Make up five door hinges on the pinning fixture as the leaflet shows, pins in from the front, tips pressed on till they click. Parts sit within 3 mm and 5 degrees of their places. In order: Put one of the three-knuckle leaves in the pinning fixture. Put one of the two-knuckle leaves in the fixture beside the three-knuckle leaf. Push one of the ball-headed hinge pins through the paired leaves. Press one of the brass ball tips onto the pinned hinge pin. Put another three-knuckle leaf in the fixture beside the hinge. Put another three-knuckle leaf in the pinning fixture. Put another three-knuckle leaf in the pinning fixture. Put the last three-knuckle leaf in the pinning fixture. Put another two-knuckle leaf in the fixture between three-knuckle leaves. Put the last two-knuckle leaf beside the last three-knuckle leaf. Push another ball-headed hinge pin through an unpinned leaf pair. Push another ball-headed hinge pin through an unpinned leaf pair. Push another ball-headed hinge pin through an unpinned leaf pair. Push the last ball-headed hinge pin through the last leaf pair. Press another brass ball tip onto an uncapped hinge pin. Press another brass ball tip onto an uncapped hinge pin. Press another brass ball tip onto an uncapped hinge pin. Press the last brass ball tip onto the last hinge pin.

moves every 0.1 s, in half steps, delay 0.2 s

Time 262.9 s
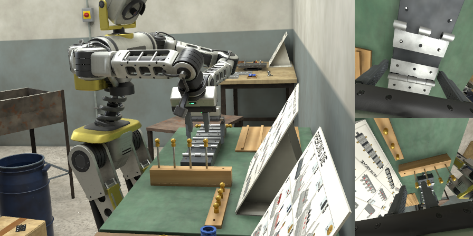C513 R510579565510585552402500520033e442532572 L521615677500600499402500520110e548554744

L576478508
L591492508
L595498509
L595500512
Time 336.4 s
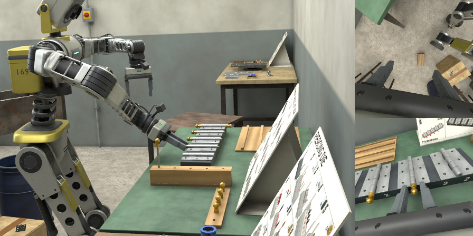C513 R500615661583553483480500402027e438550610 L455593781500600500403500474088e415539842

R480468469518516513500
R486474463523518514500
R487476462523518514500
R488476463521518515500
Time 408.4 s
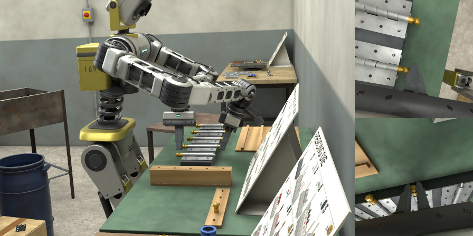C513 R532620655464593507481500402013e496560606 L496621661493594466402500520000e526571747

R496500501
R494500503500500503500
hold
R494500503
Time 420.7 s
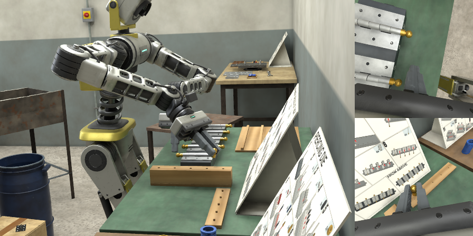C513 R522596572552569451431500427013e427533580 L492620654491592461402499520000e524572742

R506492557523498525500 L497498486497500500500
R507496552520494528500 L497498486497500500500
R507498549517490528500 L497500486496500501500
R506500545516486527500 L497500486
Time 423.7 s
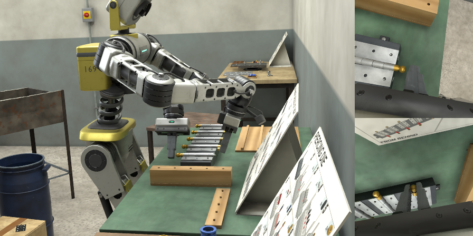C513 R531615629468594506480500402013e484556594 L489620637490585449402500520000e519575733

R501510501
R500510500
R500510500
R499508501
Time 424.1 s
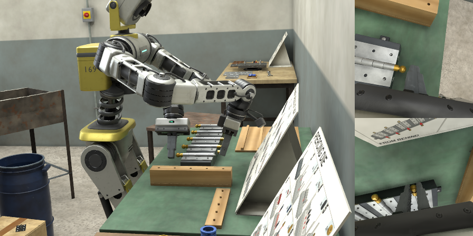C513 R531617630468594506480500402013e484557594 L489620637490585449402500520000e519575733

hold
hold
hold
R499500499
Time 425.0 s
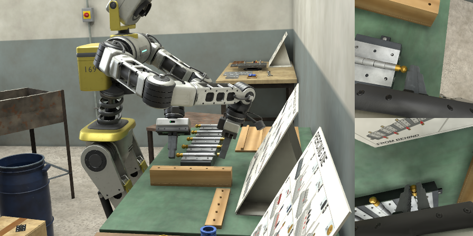C513 R530619629468594506480500402013e484557594 L490620636490585449402500520000e519575733

R497500500 L503500500
R496500499 L501500499
L501500499
hold
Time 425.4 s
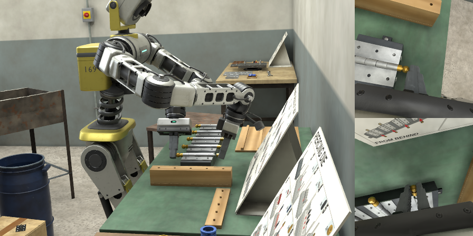C513 R529619629468594506480500402013e483557594 L491620636490585449402500520000e519575733

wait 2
R499498501 L501500499
R497498503
R496500501
R496500501
R496500501
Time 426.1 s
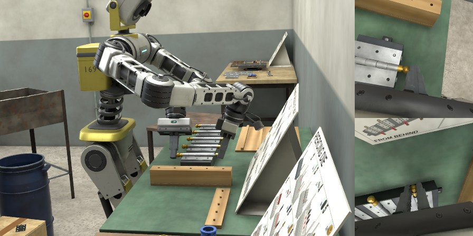C513 R529619630468594506480500402013e483557593 L491620636490585449402500520000e519575733

R496500501
R496500501
R496500501
R497500500
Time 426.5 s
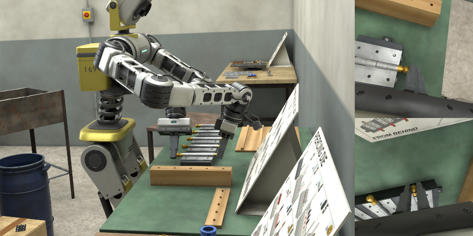C513 R528619630468594506480500402013e482557593 L491620636490585449402500520000e519575733

R497500500
hold
R496500501
R494500500
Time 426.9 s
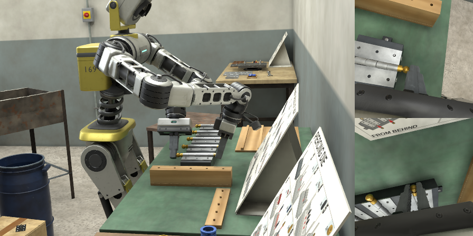C513 R527619630468595506480500402013e482557593 L491620636490585449402500520000e519575733

R493500501
hold
R494500503
hold
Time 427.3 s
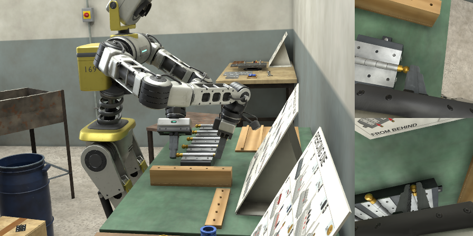C513 R527619630468595506480500402013e481557592 L490620636489585449402500520000e519575733

R500500500500500500500 L500500500500500500500
hold
hold
hold
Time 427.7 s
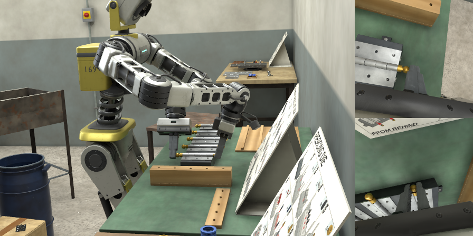C513 R527619630469595506480500402013e481557592 L490620636489585449402500520000e519575733

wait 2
R501500499501500501500
hold
R504500499
hold
R506498500
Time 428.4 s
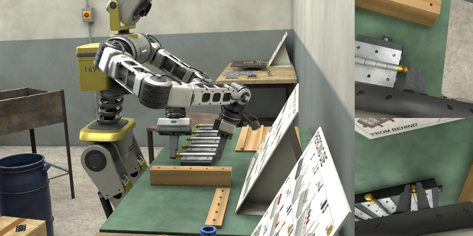C513 R527619630468594507480500402013e482557593 L490620636489585449402500520000e519575733

R507498499
hold
hold
hold
hold
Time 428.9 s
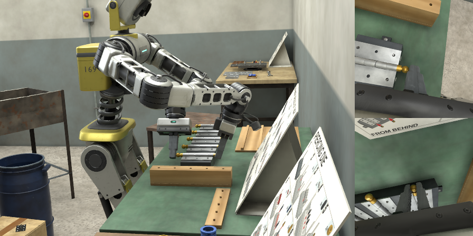C513 R527619630467594507480500402013e482557593 L490620636489585449402500520000e519575733

hold
R504498499499502499515 L496500501
R501498499499502499511 L493500501
R497500500
hold
L499500501
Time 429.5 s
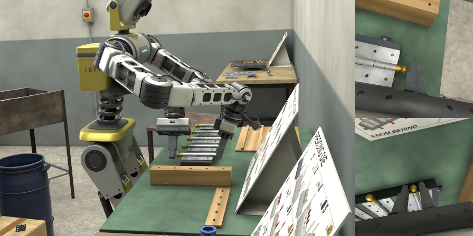C513 R527619630468594507479500402024e482557593 L489620636489585449402500520000e519575733

R500500500
hold
hold
R500484500 L499482507
R500468500500498500500 L497460514
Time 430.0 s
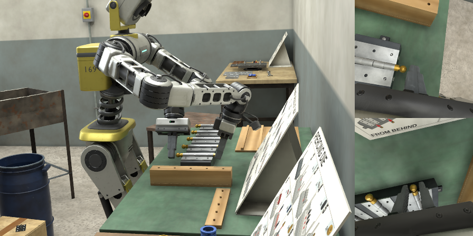C513 R527619630468594507479500402024e482557593 L489620637489585449402500520000e519575733

R503454500 L497440523
R503448497499500499506 L499432533503500500514
R499444487499502496500 L507440552507500499500
R491446477497504492512 L516454569511500497522
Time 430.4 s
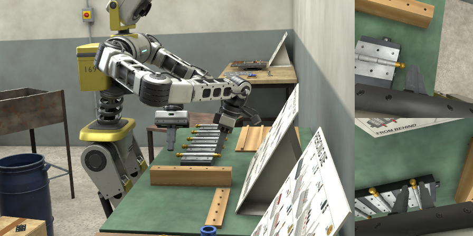C513 R528610630468595506480499402030e482554592 L489608642489586449402500520006e523571735

R486456466496508487500 L522464578516500496500
R481466459496512484511 L525472580517500497515
R480472455496512482500 L526474582518500498500
R483472455493512482511 L526472585520500497514
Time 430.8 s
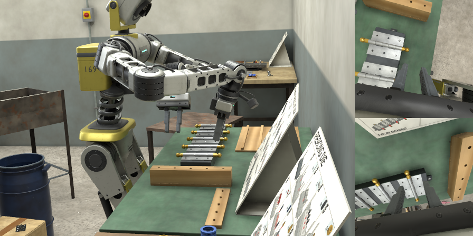C513 R525601624476597505476499403053e473549586 L492600656492590457402500520041e529564745

R483470452494512483500 L526470585518500496500
R483468452494512483511 L526470585517500497515
R481470453494510483500 L526468585517500497500
R481470453494510483509 L522468583520500497510
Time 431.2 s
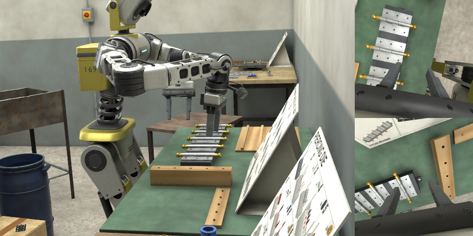C513 R521594614490599502466499406075e460544581 L498594674494595468402500520070e533558756

R483474458494510483500 L520472576517500497500
R486478463494510486504 L519476566514500497506
R489482472496508490500 L516482552513500499500
R493486479499506493500 L512488537508500500500
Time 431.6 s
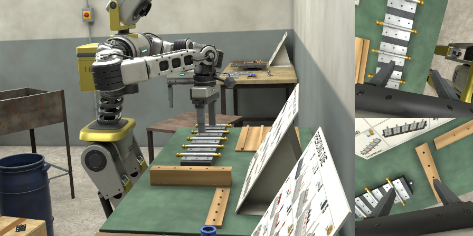C513 R517587603504600497458499409088e448540578 L503587694497598481402501519088e535551767

R497492489499502496500 L506494520
hold
L500500500501500499500
hold
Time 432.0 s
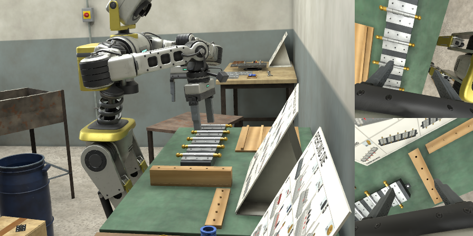C513 R516585600508600496456500410088e444539578 L505585699497599485402500519088e535550771

hold
hold
hold
hold
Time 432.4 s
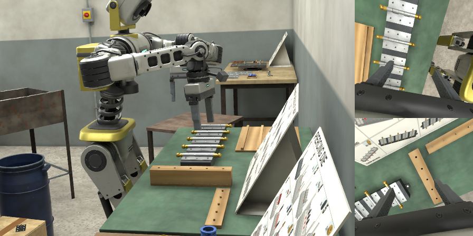C513 R516585600508600496456500410088e444539578 L505585699497599485402500519088e535550770

hold
hold
hold
hold
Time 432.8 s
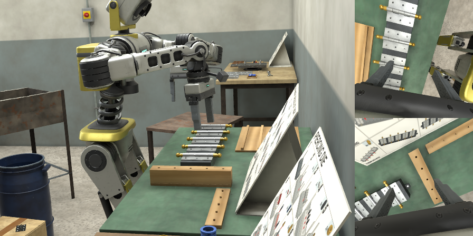C513 R516585600508600496456500410088e444539578 L505585699497599485402500519088e535549770

hold
hold
hold
hold
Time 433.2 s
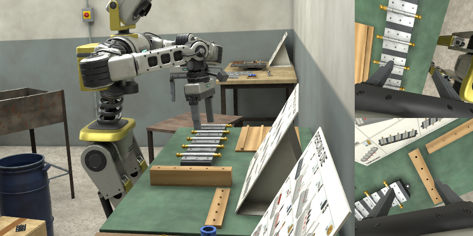C513 R516585600508600496456500410088e444539578 L505585699497599485402500519088e535550770

done
